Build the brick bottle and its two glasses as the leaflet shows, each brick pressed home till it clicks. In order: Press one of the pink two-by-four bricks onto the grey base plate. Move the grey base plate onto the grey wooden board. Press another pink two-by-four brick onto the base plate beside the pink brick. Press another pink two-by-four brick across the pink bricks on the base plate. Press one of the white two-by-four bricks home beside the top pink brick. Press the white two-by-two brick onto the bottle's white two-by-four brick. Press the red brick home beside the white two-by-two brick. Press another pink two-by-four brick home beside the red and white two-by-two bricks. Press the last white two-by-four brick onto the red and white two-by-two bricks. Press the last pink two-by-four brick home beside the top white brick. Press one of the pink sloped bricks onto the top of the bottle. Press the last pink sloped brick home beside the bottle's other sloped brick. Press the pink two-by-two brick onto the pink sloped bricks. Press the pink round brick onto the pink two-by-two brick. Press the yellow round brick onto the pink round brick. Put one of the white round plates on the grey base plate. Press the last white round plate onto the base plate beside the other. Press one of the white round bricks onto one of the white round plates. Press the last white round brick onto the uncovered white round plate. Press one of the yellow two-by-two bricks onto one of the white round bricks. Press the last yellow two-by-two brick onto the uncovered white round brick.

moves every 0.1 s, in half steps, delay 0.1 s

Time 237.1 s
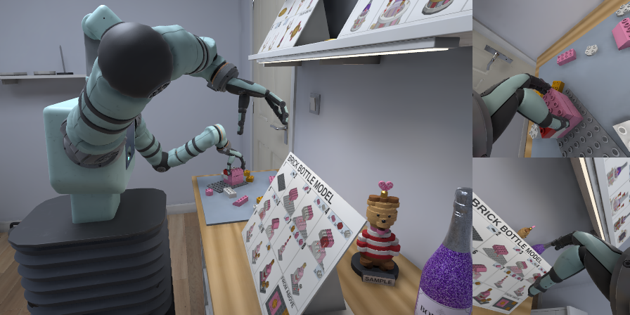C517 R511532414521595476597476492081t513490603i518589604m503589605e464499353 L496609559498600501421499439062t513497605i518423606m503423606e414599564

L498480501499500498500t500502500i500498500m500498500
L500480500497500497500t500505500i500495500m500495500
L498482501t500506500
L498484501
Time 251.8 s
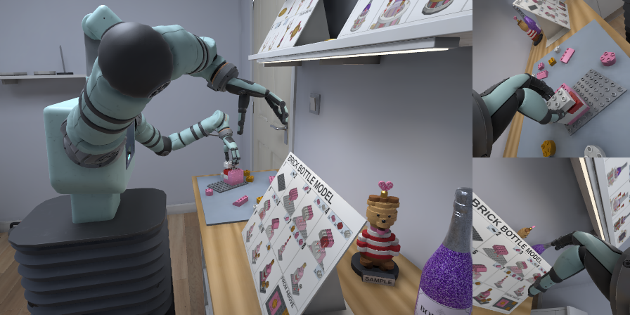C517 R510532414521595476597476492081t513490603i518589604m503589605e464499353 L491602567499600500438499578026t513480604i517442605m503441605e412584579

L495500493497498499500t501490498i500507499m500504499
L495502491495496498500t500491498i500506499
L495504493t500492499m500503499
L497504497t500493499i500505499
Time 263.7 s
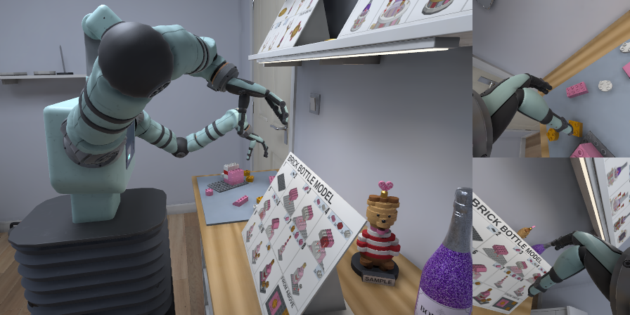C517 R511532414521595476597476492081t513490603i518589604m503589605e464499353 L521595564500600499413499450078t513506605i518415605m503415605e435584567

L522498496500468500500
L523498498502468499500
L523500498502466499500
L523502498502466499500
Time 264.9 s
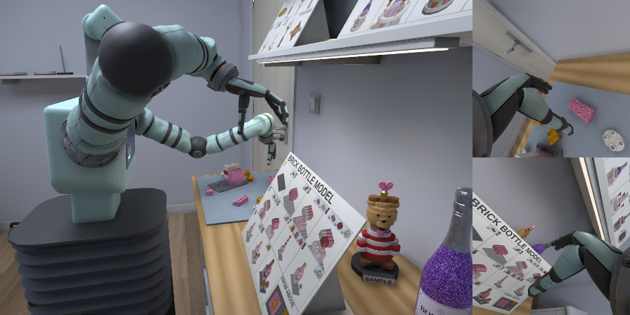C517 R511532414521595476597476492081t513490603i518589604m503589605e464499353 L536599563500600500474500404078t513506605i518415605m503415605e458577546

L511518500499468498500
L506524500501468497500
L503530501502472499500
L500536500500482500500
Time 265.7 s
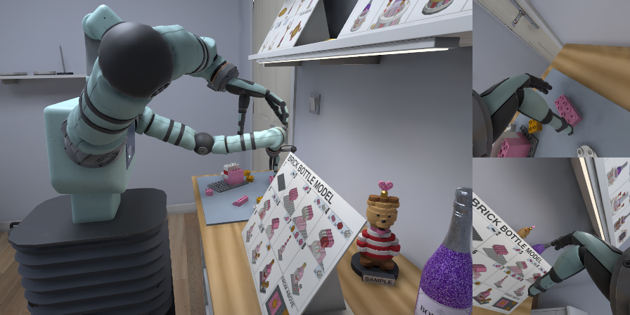C517 R511532414521595476597476492081t513490603i518589604m503589605e464499352 L539612563500600500500500400078t513506605i518415605m503415605e463573539

hold
hold
hold
L496496501
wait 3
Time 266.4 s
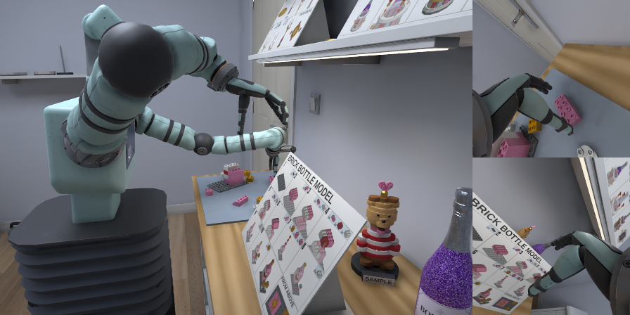C517 R511532414521595476597476492081t513490603i518589604m503589605e464499352 L538612563500600500500500400078t513506605i518415605m503415605e462573539

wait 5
L496510501
L496522501
L496528499
L496530499
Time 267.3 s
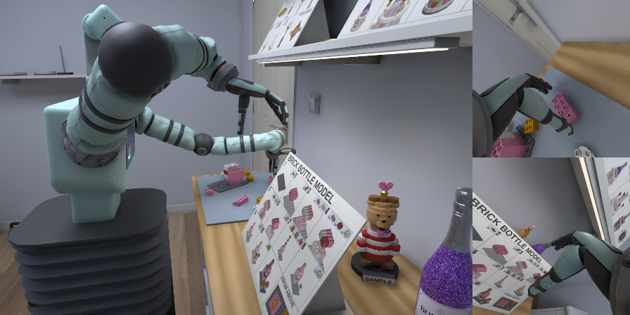C517 R511532414521595476597476492081t513490603i518589604m503589605e464499352 L538616563500600500500500400078t513506605i518415605m503415605e462574539

L496524501
L496514499
L496506499
hold
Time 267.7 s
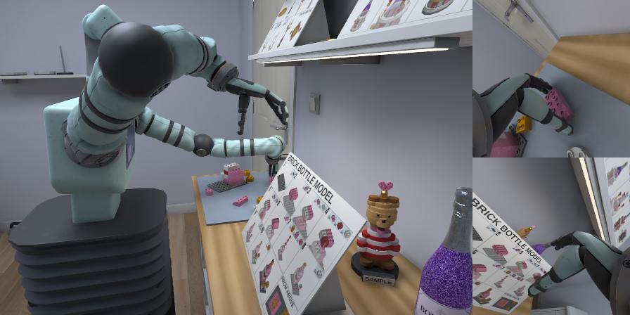C517 R511532414521595476597476492081t513490603i518589604m503589605e464499352 L538621563500600500500500400078t513506605i518415605m503415605e462574539

hold
Lt500498500i500504500m500502500
Lt500493500i500506500m500508500
Lt500491500i500505500m500510500
Lt500497500i500505500m500504500
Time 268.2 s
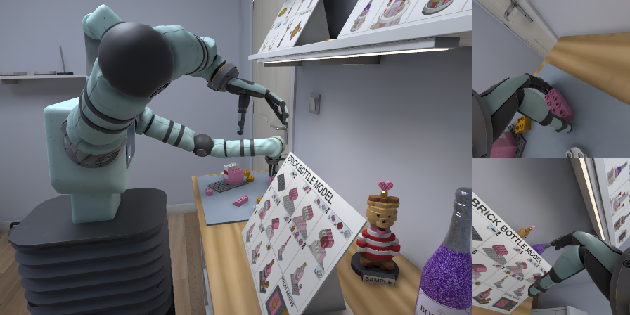C517 R511532414521595476597476492081t513490603i518589604m503589605e464499352 L538621563500600500500500400065t513499605i517421605m503422605e462574539

Lt500498499i500505500m500504500
Lt500495500
Lt501476499i500515500m500509499
Lt502461494i500524498m500513498
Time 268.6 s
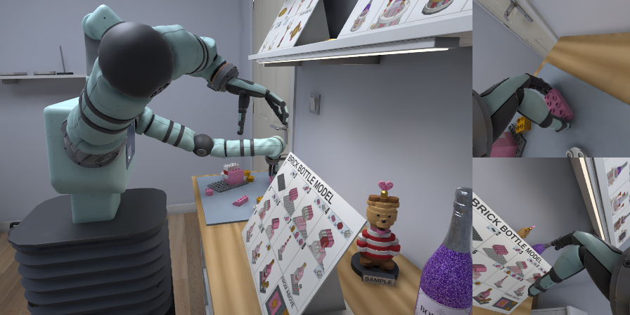C517 R511532414521595476597476492081t513490603i518589604m503589605e464499352 L538621563500600500500500400059t513497605i517425605m503425605e462574539

Lt502466494i500522498m500512498
Lt501470495i499520498m500512498
Lt501473497i499518499m500511499
Lt501477497i499516499m500510499
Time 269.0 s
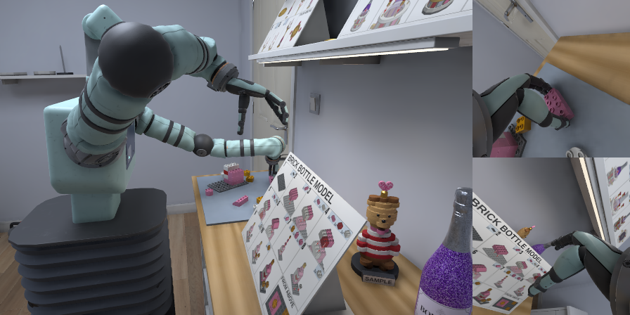C517 R511532414521595476597476492081t513490603i518589604m503589605e464499352 L538621563500600500500500400058t513496605i517425605m503425605e462574539

Lt500481499i500512500m500508500
Lt500485499i500510500m500506499
Lt500487499i500508500
Lt500488500m501505499
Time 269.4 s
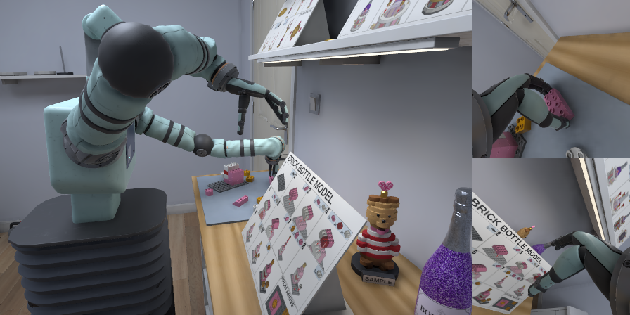C517 R511532414521595476597476492081t513490603i518589604m503589605e464499352 L538621563500600500500500400059t513496605i517425605m503425605e462574539

Lt500489500i500507500
Lt500490500i500506500m500504500
L497494499
L497474499t500489500
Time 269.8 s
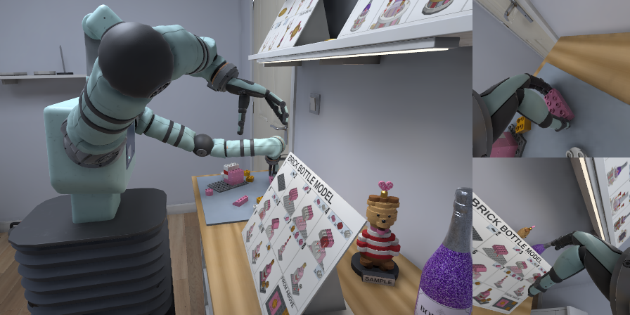C517 R511532414521595476597476492081t513490603i518589604m503589605e464499352 L538621563500600500500500400059t513497605i517425605m503425605e462574538

L496448501e502492510
L494434502502508499500
L494432500502520499500
L492432501500528500500
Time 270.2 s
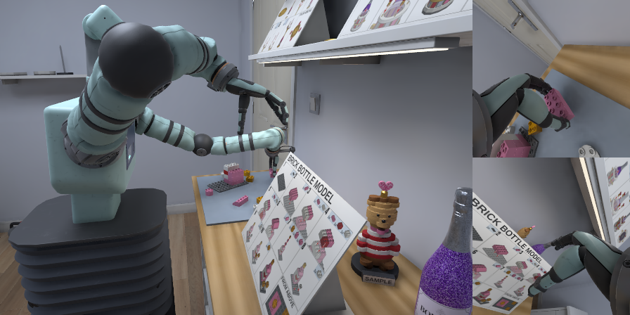C517 R511532414521595476597476492081t513490603i518589604m503589605e464499352 L538608563501600500493500400059t513497605i517425605m503425605e461575542

L485434501500532500500
L477440500500532500500
L465448498500530500500e474520528
L452458496500530500500
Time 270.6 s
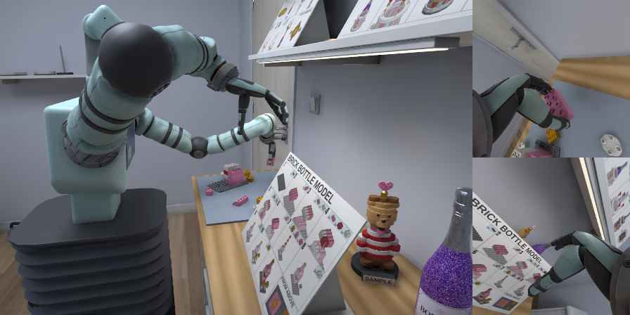C517 R511532414521595476597476492081t513490603i518589604m503589605e464499352 L533595563502600500469501405059t513497605i517425605m503425605e455579547

L441470496500532500500
L437482495498532501500
L434490494499532503500
L433496492501530502500
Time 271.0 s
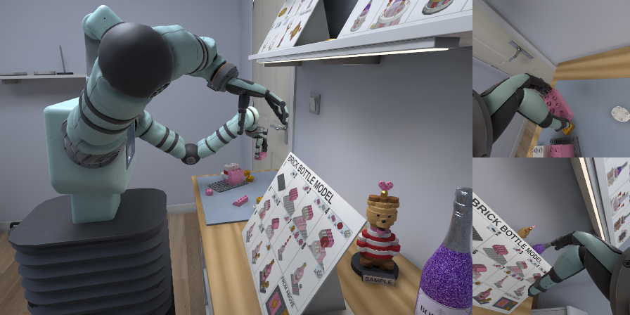C517 R510532414521595476597476492081t513490603i518589604m503589605e464499352 L520591562502600500447501415059t513497605i517425605m503425605e445589551

L433500492500530500500e446532522
L434502494498532501500
L433502497499532503500
L432508495499526503500
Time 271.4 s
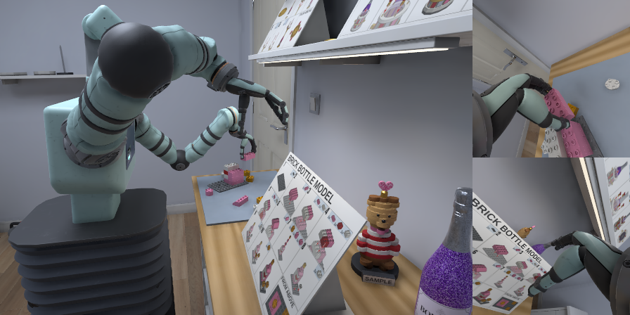C517 R510532414521595476597476492081t513490603i518589604m503589605e464499353 L506591560503600500428502431059t513497604i517425605m503425605e432596556

L435514496498520501500
L454522495498512501500
L478530497
L491522499
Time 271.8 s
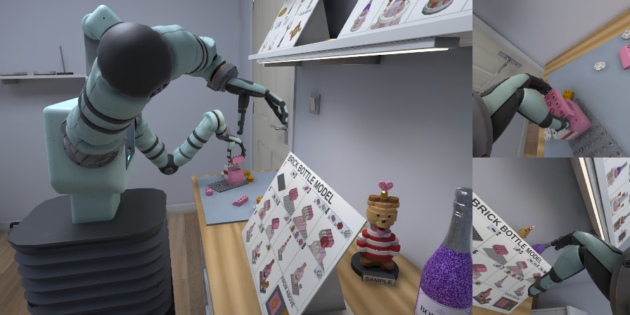C517 R510532414521595476597476492081t513490603i518589604m503589605e464499353 L496596559502600499422501438059t513497604i517425605m503425605e421600558

hold
hold
hold
hold
hold
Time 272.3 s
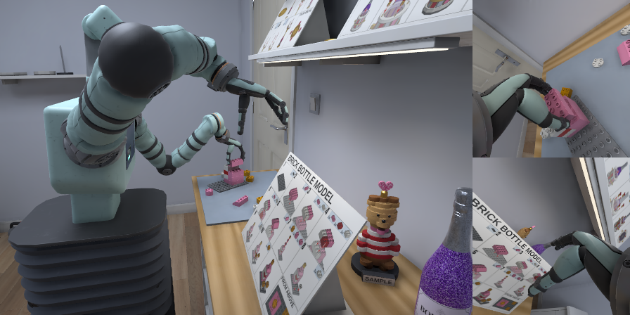C517 R510532414521595476597476492081t513490603i518589604m503589605e464499353 L496598559502600499422501438059t513497604i517425605m503425605e420601558

hold
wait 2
L500504500501502502500
L503510501501504502500e494494513
L503512501
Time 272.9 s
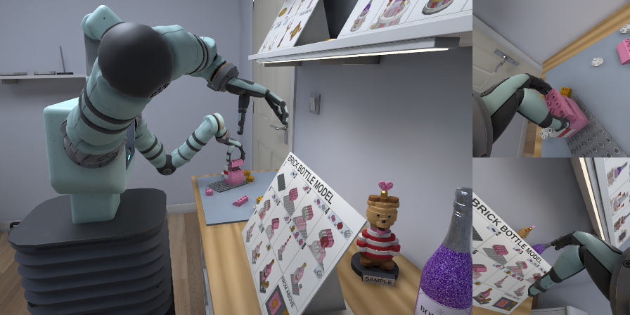C517 R511532414521595476597476492081t513490603i518589604m503589605e464499353 L497599559501600499421500439059t513497604i517425605m503425605e420600559

L498514501
L496512501
L498508501
L498504501
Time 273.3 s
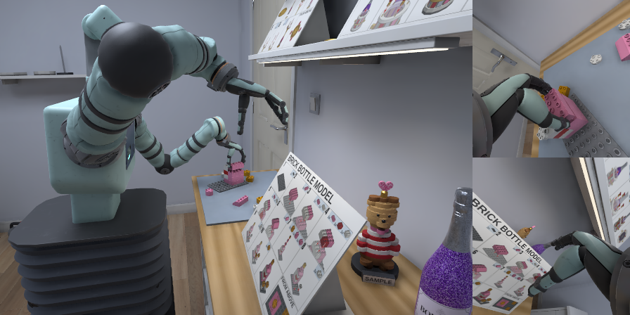C517 R510532414521595476597476492081t513490603i518589604m503589605e464499353 L497602560501600499421500439059t513497605i517425605m503425605e417600560

L496502501
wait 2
L497498499
Lt501490500
hold
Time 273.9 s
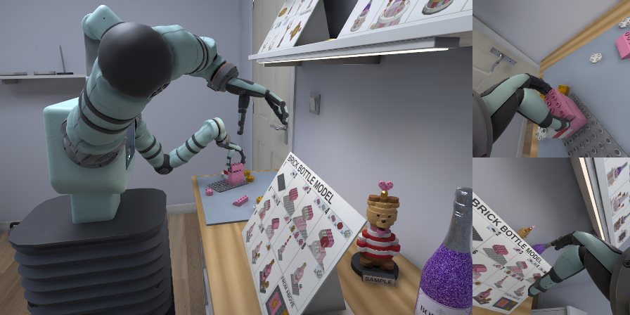C517 R511532414521595476597476492081t513490603i518589604m503589605e464499353 L496603560501600499421500439059t513497604i517425605m503425605e417600560

hold
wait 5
L498498501
L499500503500502500500
hold
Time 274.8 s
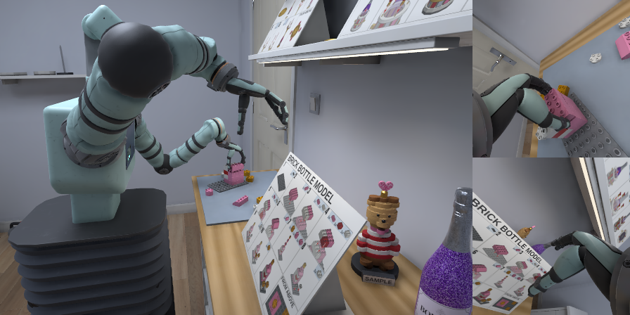C517 R511532414521595476597476492081t513490603i518589604m503589605e464499353 L496603560501600499420500439059t513497604i517425605m503425605e416600561

L498500501
L496500501
L496500499
L497500499
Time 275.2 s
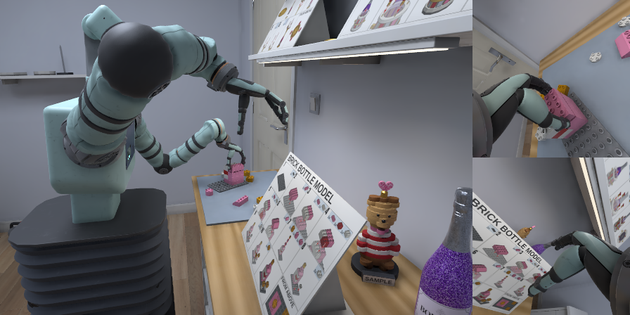C517 R511532414521595476597476492081t513490603i518589604m503589605e464499353 L496604560501600499420500440059t513497604i517425605m503425605e416600561

L500500500
hold
Lt500490500i500505500m501504500
hold
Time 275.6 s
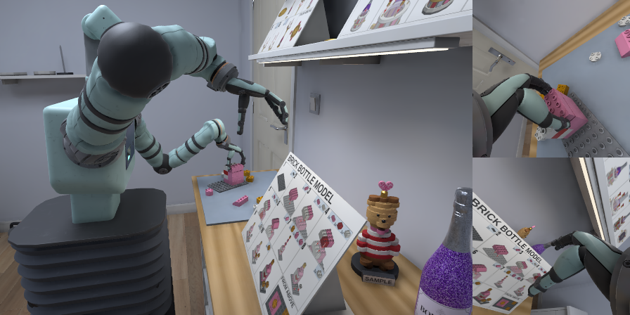C517 R510532414521595476597476492081t513490603i518589604m503589605e464499353 L496604560501600499420500440059t513497604i517426605m504425605e416600561

Lt500491500m501503500
Li499504500m500503500
hold
Lt500492500
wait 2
Lt500494500i500503500m500502500
L497494499t500498500i500501500m500501500
L497486499t500501500i500499500m500499500
L497480499t500501500i500499500m500499500
L499482498t500502500i500498500m500498500
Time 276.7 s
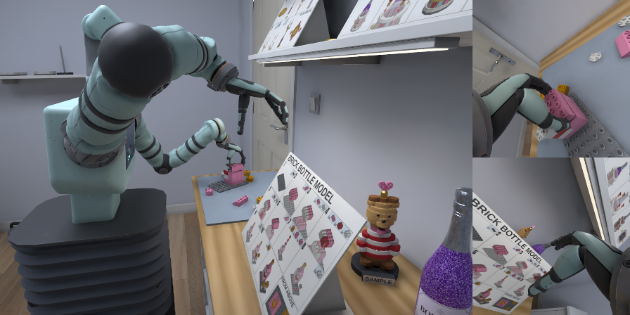C517 R511532414521595476597476492081t513490603i518589604m503589605e464499353 L496603560501600499420500440061t513499604i517425605m503425605e416600561

L499484496t500502500i500497500m500497500
L499484496501500502500t500505500i500494500m500495500
L499486498i500494500m500494500
Lm500496500
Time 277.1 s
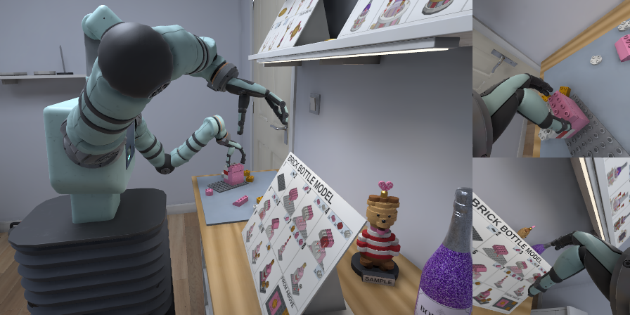C517 R510532414521595476597476492081t513490603i518589604m503589605e464499353 L497600560500600499420500440070t513503604i517419605m503420605e419600560

L497494499i501499500
L497496499
hold
Lt500495500i500504500m500502499
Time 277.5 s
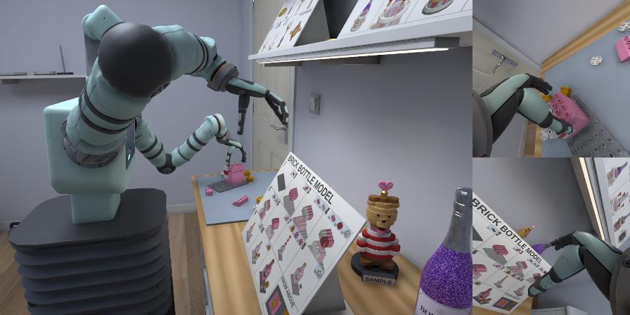C517 R510532414521595476597476492081t513490603i518589604m503589605e464499353 L497599560500600499420500440075t513505604i518417605m503418605e420600560

Lt500490500i500509500m500508500
Lt499486500i500513500m500512500
Lt499487500i500513500m500512500
Lt500487500i500512500m500512500
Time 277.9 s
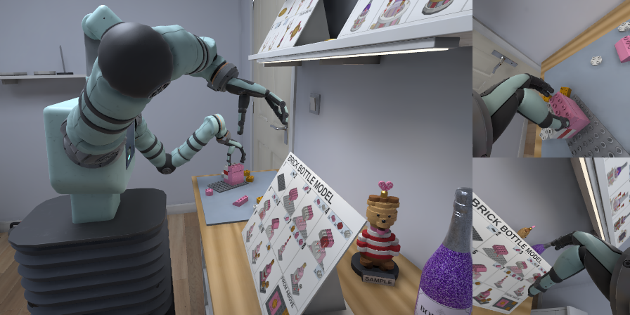C517 R511532414521595476597476492081t513490603i518589604m503589605e464499353 L497599560500600499420500440049t513491604i518430605m503429605e420600560

Lt500488500i500512500m500512500
Lt500489500i500510500m500512500
Lt500497500i500503500m500501500
Lt501484496i499511497m500505498
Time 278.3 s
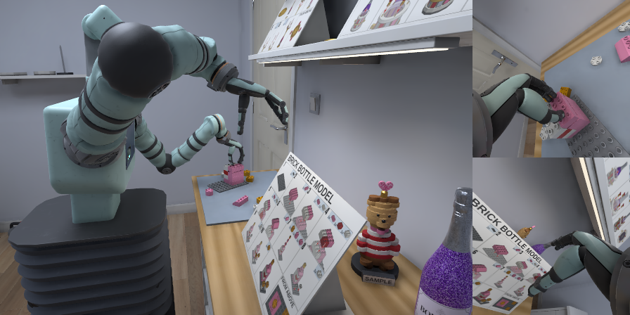C517 R511532414521595476597476492081t513490603i518589604m503589605e464499353 L497599560500600499420500440025t513479604i518442605m503441605e420600560

Lt500499500i500502500m500503500
Lt501493498i500505499m500504499
Lt502483493i500512496m500508498
Lt500501500i500500501m500501500
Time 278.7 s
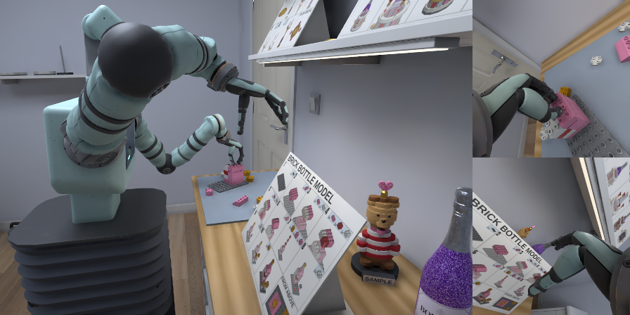C517 R511532414521595476597476492081t513490603i518589604m503589605e464499353 L497599560500600499420500440008t514469602i517451603m503446604e420600560

Lt500494499i500504499m500503500
Lt499512505i500491503m500497502
Lt499509503
hold
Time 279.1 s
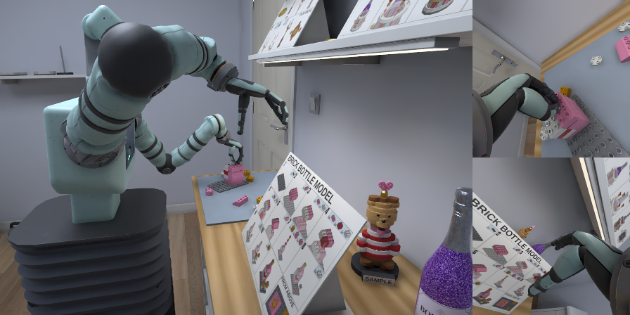C517 R511532414521595476597476492081t513490603i518589604m503589605e464499353 L497599560500600499420500440014t513473604i517447605m503446605e420600560

L498500501i500498500
L498504501
L497506499
L497506499
